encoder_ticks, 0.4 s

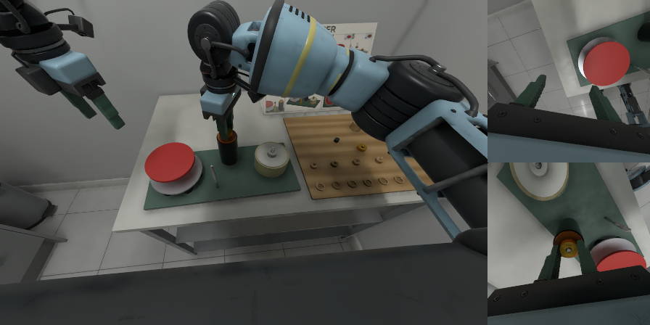R joints 121 7 -79 80 -92 101 5, 527 14 149, 0 1 -100, -92 39 0, 29. L joints 134 50 -84 99 -78 105 -157, 509 274 223, 0 0 -100, -47 -88 0, 76. Torso joints 358. Base. Head -5 54. Camera 203 -6 449, 58 -5 -81, -8 -100 0
3423,2131,1155,2954,1003,3198,2110,29,3574,2614,1092,3179,1157,3240,266,76,358,0,0,2048,1996,2667

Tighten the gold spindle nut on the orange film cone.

3419,2131,1161,2951,999,3201,2562,27,3574,2614,1092,3179,1157,3240,266,76,358,0,0,2048,1996,2667
